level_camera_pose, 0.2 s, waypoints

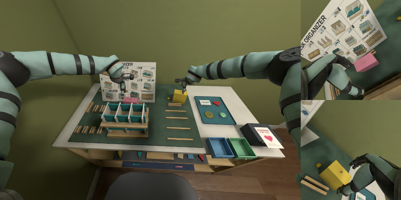R 221 448 519, -1 100 0, 22 0 98, 64, tips 12 1 105, 18 78 106, 3 78 105. L -164 417 436, 0 94 -34, 15 -33 -93, 64, tips 12 -1 104, 18 -77 105, 3 -77 105. Base. Camera 1414, 0 73 68, 100 0 0
R555612380499600500522500598064t500500500i500500500m500500500 L459604359500594466515467407064t500500500i500500500m500500500 B500500500

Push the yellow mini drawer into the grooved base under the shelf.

R556617385500600500525500597065t500501500 L464616367497593463496463407071t500503500i500496500m500497500
